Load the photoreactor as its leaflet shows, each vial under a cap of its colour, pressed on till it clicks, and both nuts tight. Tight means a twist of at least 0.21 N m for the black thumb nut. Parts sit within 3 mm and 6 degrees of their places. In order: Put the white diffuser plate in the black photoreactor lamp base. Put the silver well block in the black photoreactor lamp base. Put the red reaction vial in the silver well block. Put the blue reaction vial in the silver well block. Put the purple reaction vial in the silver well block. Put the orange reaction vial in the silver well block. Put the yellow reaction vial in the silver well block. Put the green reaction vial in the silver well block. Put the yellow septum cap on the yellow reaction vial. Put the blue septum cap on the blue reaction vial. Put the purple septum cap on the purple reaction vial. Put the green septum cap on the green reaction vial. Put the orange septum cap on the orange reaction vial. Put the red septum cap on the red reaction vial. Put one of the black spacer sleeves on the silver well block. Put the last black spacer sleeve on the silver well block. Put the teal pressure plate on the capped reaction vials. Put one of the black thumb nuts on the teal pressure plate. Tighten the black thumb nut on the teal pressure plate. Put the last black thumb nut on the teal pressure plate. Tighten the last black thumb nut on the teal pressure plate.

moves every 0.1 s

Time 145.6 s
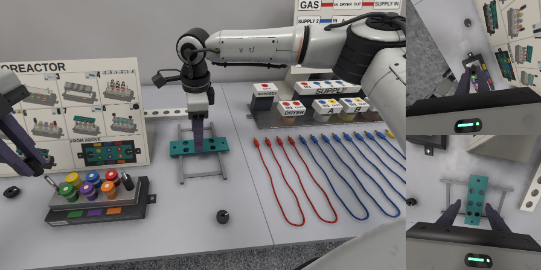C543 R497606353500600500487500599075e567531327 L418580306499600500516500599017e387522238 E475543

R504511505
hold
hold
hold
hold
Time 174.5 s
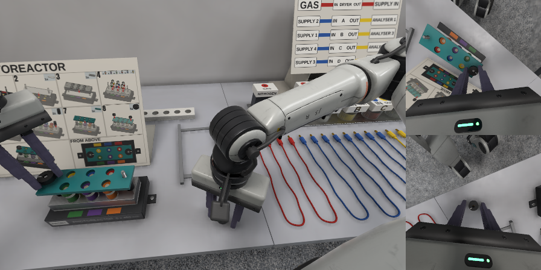C543 R513616298500600500409500541044e583536324 L421588305500600500429500429029e387520238 E475543

L500500500499553500500e500502501
L500500500500554500500
L500500500500554501500
L500500500500553501500
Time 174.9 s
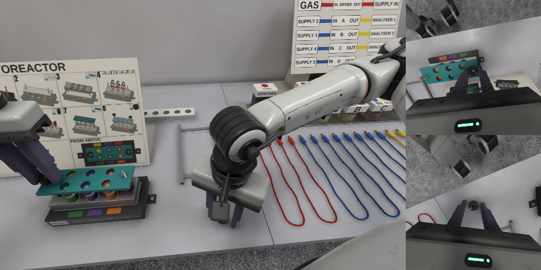C543 R513616298500600500409500541044e583536324 L421588305500600500400500502029e387522238 E475543

L500500500500553500500
L500500500500553500500
L500500500500554500500
L500500500500554500500e500502501
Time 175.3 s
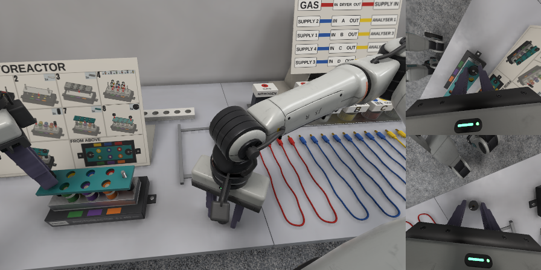C543 R513616298500600500409500541044e583536324 L421588305500600500432500574029e386525239 E475543

L500500500500553500500
L500499500500553500500
L500499500500553500500
L500499500500553500500
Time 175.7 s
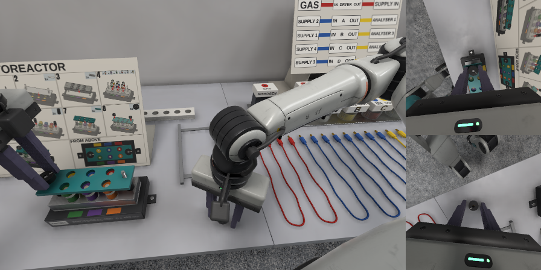C543 R513616298500600500409500541044e583536324 L421588305500600500506500600029e386527239 E475543

L500499500500554500500
L501499500500554500500e500500500
L500499500500553500500
L500499500500553500500
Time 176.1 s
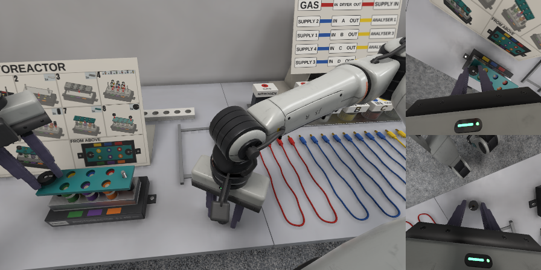C543 R513616298500600500409500541044e583536324 L421588305500600500576500565029e386528239 E475543

L500499500500553500500
L500499500500554500500
L500499500500554500500
L500499500500550500500
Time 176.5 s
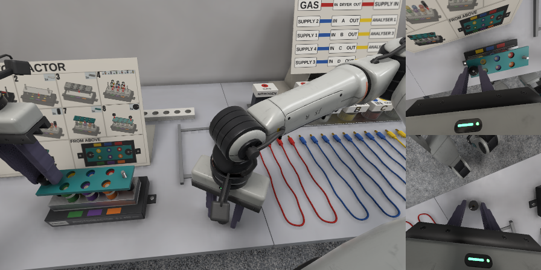C543 R513616298500600500409500541044e583536324 L421588305500600500600500490029e386531239 E475543

L500499500500531500500
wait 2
L500499500500500500500
L500499500500500500514
L500499500500498500508
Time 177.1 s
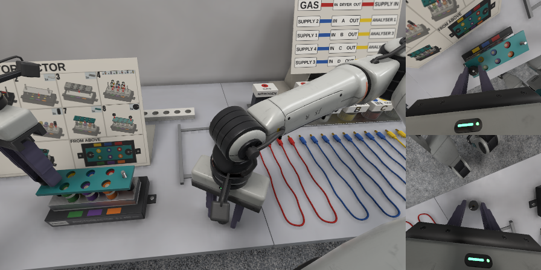C543 R513616298500600500409500541044e583536324 L421588305500600500596500472029e386531240 E475543

L500500500500495500500e500496499
L500500500500492500500
L500500500500486500500
L500500500500470500500
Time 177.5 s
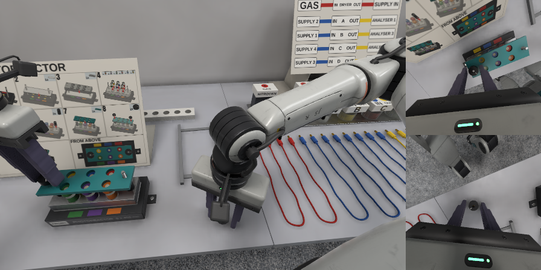C543 R513616298500600500409500541044e583536324 L421589305500600500599500485037e386530239 E475543

L500500500500454500500
L500500500500448500500
L500500500500447500500
L500500500500447500500e501493499
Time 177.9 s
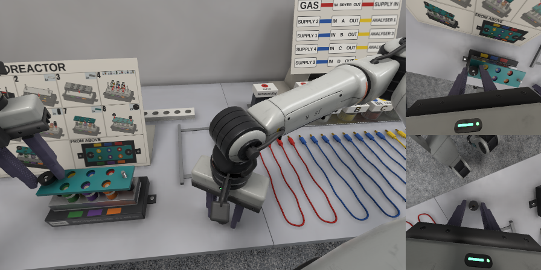C543 R513616298500600500409500541044e583536324 L421588305500600500583500556037e386530239 E475543

L501501499500447500500
L500500499500447500500
L500500500500446500500
L500500500500446500500
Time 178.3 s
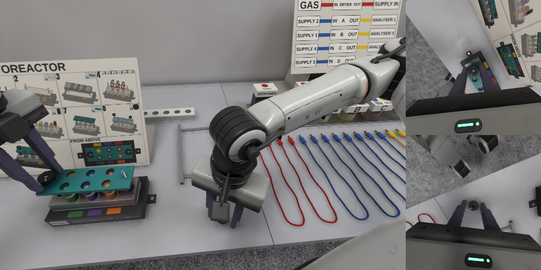C543 R513616298500600500409500541044e583536324 L421588305499600500517500599037e386527239 E475543

L500500500501447500500
L500500500501447500500e500492497
L500500500500447500500
L500500500500447500500
